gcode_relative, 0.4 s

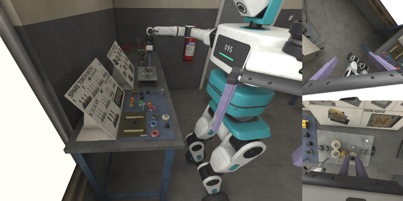R 403 -553 117, 0 0 -100, -12 -99 0, 21. L 306 378 323, 0 0 -100, 76 -65 0, 128. Base. Camera 532 523 542, -11 -80 -59, -99 13 1

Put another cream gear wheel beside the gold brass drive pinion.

T1 G91 G1 X0.8 Y1.0 Z-16.9 A0.0 B0.0 C0.0 S15.3
